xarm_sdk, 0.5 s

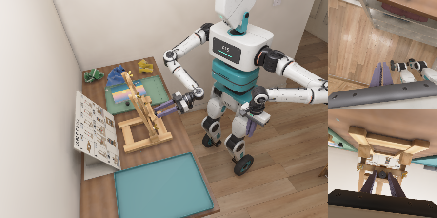R 610 -52 130, 93 -31 -21, 31 95 -3, 43. L 331 366 109, 0 0 -100, 5 -100 0, 6. Base. Camera 1069 767 1042, -38 -62 -69, -80 59 -9
right.set_servo_cartesian([609.9, -51.8, 130.1, -171.3, 77.5, 170.4])
right.set_gripper_position(283)
left.set_servo_cartesian([330.9, 365.7, 109.1, -179.9, 0.0, 3.1])
left.set_gripper_position(40)
base.move(0.0, 0.0, 0.0)

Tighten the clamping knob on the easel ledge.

right.set_servo_cartesian([610.6, -51.2, 130.5, -105.0, 28.4, 244.2])
left.set_servo_cartesian([330.9, 365.8, 109.0, -180.0, 0.0, 3.1])
left.set_gripper_position(53)
base.move(0.2, 0.0, 0.0)
